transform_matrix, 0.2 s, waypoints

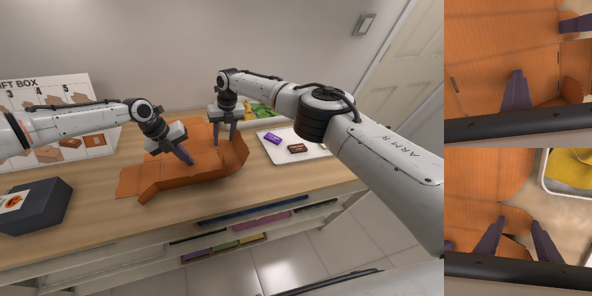R 635 -132 864, 0 6 -100, 2 -100 -6, 54. L 553 15 865, 2 -40 -92, 3 -92 40, 0. Base. Camera 146 -18 1328, 69 -15 -71, -22 -98 0
right matrix: 1.000 0.023 -0.003 0.635 0.023 -0.998 0.060 -0.132 -0.002 -0.060 -0.998 0.864; gripper: 0.054
left matrix: 0.999 0.034 0.025 0.553 0.041 -0.917 -0.397 0.015 0.009 0.397 -0.918 0.865; gripper: 0.000
base: 0.000 0.000 0.000

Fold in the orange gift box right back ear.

right matrix: 1.000 0.028 -0.008 0.636 0.029 -0.996 0.083 -0.123 -0.006 -0.083 -0.997 0.873; gripper: 0.052
left matrix: 0.999 0.034 0.012 0.550 0.036 -0.920 -0.391 0.014 -0.002 0.391 -0.920 0.844
